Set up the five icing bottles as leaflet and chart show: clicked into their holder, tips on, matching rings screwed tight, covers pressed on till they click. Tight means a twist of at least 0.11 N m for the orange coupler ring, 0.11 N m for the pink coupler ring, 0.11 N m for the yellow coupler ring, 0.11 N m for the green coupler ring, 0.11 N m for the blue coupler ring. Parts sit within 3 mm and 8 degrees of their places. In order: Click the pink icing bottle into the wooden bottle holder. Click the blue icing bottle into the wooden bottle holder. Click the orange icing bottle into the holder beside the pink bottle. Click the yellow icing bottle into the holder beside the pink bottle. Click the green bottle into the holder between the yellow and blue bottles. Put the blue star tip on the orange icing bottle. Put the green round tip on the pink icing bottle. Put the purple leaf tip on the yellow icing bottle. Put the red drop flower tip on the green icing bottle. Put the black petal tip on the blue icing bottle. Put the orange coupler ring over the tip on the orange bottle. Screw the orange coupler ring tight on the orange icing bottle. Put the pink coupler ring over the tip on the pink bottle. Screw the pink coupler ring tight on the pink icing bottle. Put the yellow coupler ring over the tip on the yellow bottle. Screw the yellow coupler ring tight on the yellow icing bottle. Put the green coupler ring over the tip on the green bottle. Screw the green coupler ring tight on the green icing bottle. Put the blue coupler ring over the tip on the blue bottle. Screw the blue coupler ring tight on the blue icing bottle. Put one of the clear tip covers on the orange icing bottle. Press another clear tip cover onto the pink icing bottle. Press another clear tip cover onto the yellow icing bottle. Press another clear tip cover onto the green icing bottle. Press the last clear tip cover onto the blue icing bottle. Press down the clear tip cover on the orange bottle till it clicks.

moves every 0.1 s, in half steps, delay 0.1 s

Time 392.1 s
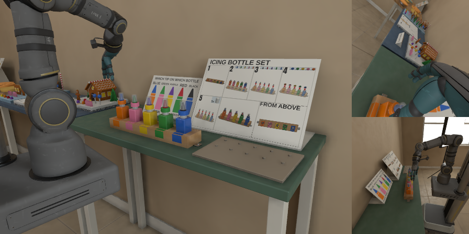C516 R432533495500600500451500587075t513496605i520583606m506583605e418475402

hold
hold
hold
hold
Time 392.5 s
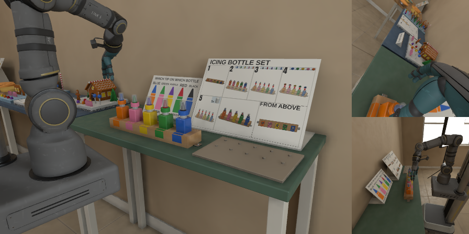C516 R432534495500600500451500587075t513496605i520583606m506583605e418475402

hold
hold
hold
hold
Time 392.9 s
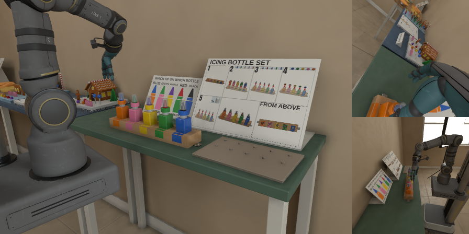C516 R432534495500600500451500587075t513496605i520583606m506583605e418475402

done
